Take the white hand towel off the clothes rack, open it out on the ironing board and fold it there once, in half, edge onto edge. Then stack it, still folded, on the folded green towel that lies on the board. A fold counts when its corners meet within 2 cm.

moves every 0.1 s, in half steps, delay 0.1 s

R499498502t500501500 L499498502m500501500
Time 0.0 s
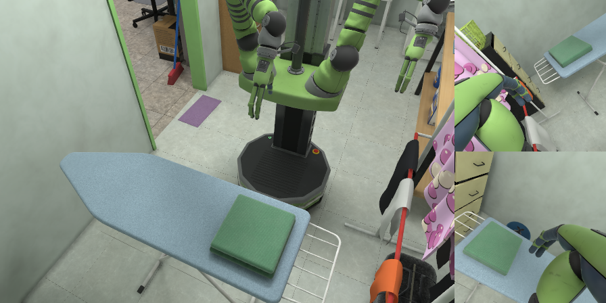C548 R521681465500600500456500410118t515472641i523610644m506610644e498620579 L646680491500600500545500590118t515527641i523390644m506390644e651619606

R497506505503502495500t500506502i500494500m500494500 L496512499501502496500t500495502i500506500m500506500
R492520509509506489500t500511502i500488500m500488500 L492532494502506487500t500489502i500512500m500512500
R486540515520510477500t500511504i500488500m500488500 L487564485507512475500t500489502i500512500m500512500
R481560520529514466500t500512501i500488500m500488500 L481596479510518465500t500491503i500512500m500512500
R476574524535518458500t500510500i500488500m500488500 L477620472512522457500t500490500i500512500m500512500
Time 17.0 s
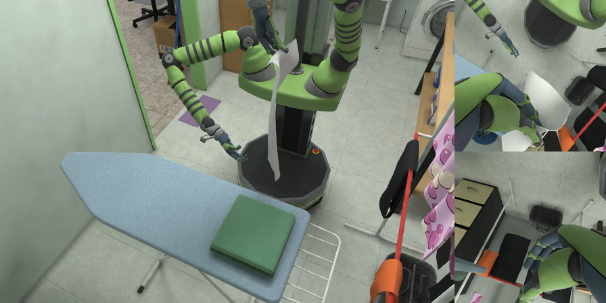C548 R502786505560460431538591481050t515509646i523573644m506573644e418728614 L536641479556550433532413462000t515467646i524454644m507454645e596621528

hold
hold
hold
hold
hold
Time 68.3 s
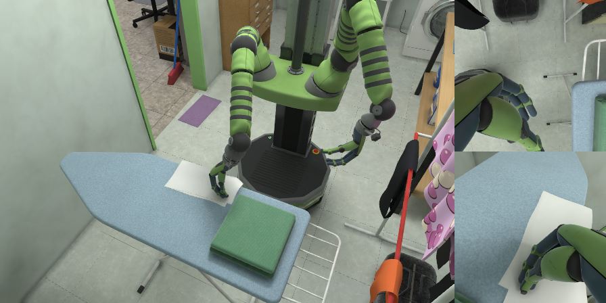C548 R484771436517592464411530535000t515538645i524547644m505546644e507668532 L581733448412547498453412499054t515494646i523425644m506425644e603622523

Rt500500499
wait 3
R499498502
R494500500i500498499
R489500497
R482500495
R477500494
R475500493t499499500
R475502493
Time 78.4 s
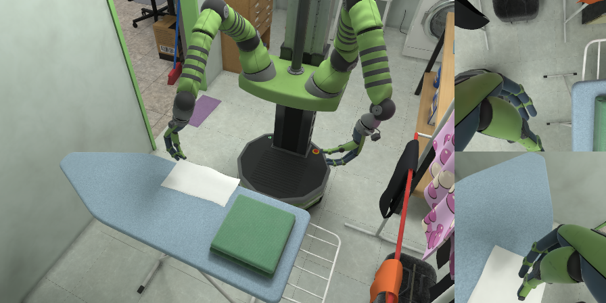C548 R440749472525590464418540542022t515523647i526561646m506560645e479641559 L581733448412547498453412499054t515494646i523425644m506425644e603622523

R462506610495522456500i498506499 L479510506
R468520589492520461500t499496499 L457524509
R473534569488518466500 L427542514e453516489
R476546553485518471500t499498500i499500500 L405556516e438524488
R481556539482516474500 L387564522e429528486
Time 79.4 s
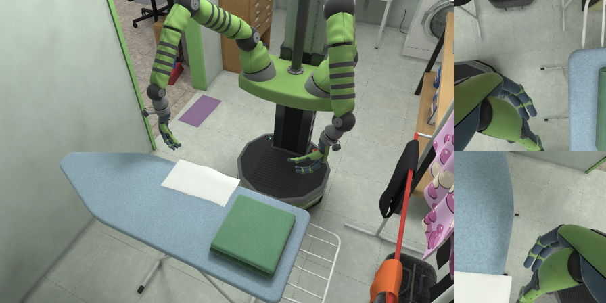C548 R430763497551563441458578547055t515506646i523576644m506576644e451644581 L551750453412547498453412499054t515494646i523425644m506425644e586629520

R489562518478514482500 L386568524e428550490
R492550515483510486500 L395564519e433550491
R497530509489506491500 L407558516e439548491
R500514506494504495500 L415556515e443548492
L421554514e446548493
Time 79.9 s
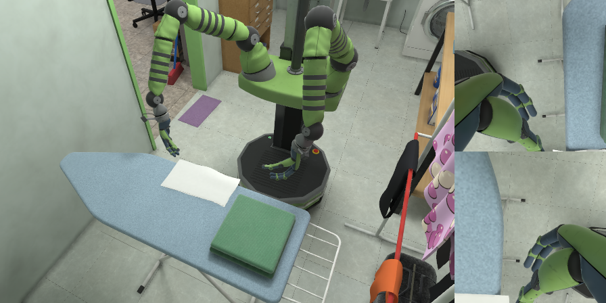C548 R428774499552549430471587539055t515506646i523576644m506576644e439655587 L530762456412548498453412499054t515494646i523425644m506425644e572639518

L424552513e448548495
L434544510e455544497
L446536508e463538496
L466522506e477526499
Le487514498
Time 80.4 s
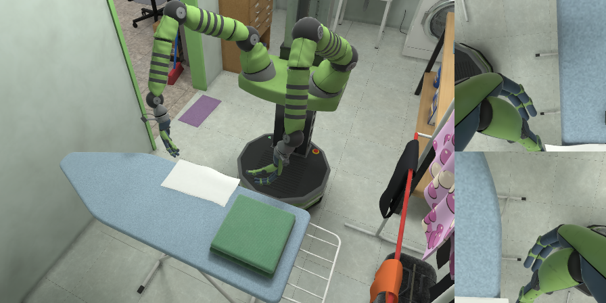C548 R428776500552547428473588538055t515506646i523576644m506576644e438655588 L513774459412548498452412499054t515494646i523425644m506425644e562647517

hold
hold
hold
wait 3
R506498498 L506500498
hold
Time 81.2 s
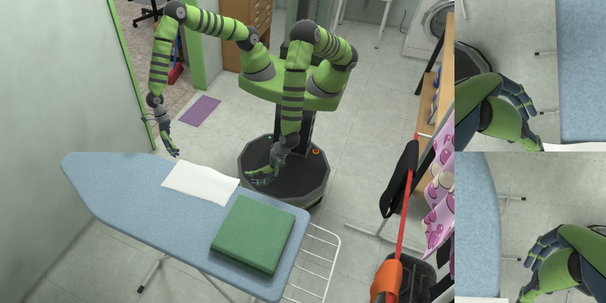C548 R428775500552547428473588538055t515506646i523576644m506576644e438655588 L511775459412547498453412499054t515494646i523425644m506425644e561649517

hold
hold
R502496501
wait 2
L488500502
L474500504
L457502505
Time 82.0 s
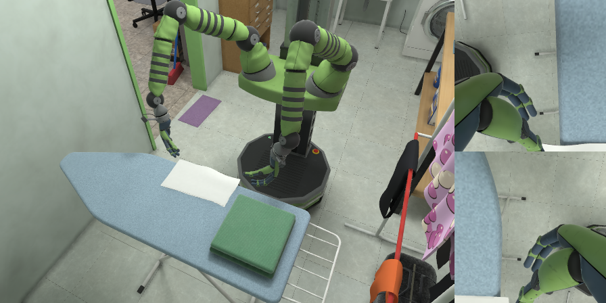C548 R428775499552547428473588538055t515506646i523576644m506576644e438655588 L510776459412547498453412499054t515494646i523425644m506425644e561649517

L451502504
L449504505
L449504505
L453502504
L455500503
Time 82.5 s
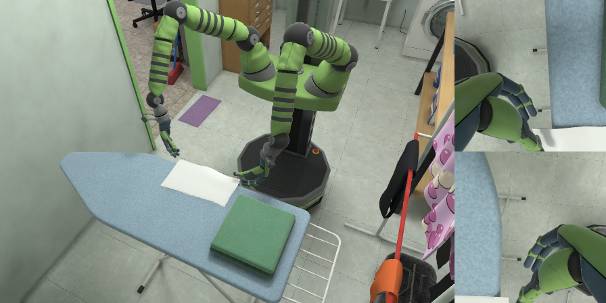C548 R428775499552547428473588538055t515506646i523576644m506576644e438655588 L500777459412548498452412499054t515494646i523425644m506425644e556652519

L461498503e476518516
L468498504e477516515
L480498504
hold
L498498501
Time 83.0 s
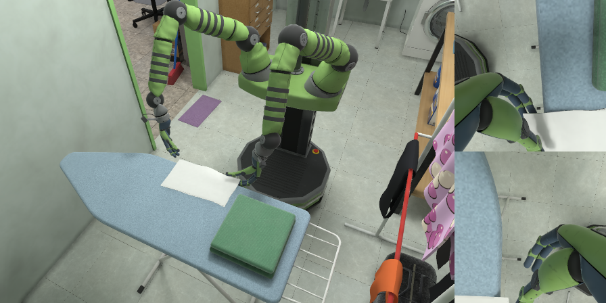C548 R428775499552547428473588538055t515506646i523576644m506576644e438655588 L493777460412548498452412499054t515494646i523425644m506425644e552655522

hold
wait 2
Lt500496500i500505500m500505500
hold
Lt500495500i500505500m500505500
Lt500495500i500505500m500505500
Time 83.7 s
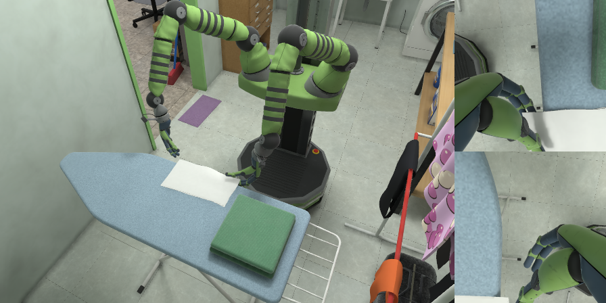C548 R428775499552547428473588538055t515506646i523576644m506576644e438655588 L492777460412547498453412499046t515490646i523429644m506429644e551655522

Lt500495500i500505500m500505500
Lt500495500i500505500m500505500
Lt500495500i500505500m500505500
Lt500495500i500505500m500505500
Lt500495500i500505500m500505500
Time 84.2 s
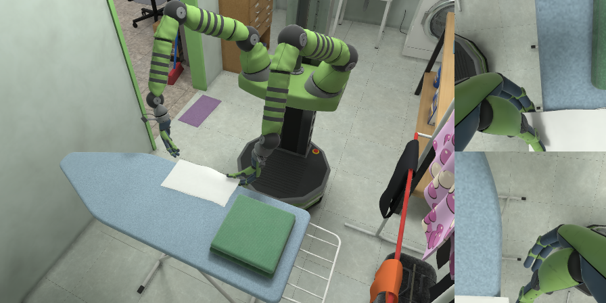C548 R428775499552547428473588538055t515506646i523576644m506576644e438655588 L492777460412547498453412499031t515482647i523436644m506436644e551655522

Lt500495500i500505500m500505500
Lt500495500i500505500m500505500
Lt500495500i500505500m500505500
Lt500495500i500506500m500505500
Lt500495500i500506500m500505500
